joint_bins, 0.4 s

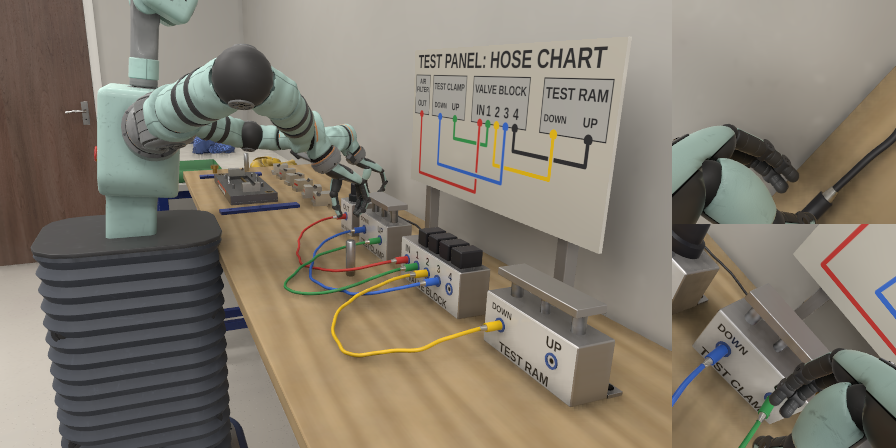R joints 102 94 -105 137 69 -64 98, 429 -277 112, 0 0 -100, 100 0 0, 26, tips 12 20 104, 20 59 105, 5 58 105. L joints 68 38 -49 63 63 -70 58, 692 199 38, 5 0 -100, -100 0 -5, 26, tips 13 -20 105, 20 -58 105, 5 -59 105. Torso joints 258. Base. Camera 32 -1350 411, 31 91 -27, 95 -32 0

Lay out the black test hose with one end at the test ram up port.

128 128 128 128 128 128 128 82 128 128 128 128 128 128 128 128 128 122 123 126 121 118 141 125 84 128 128 128 128 128 128 128 128 128 128 128 128 128
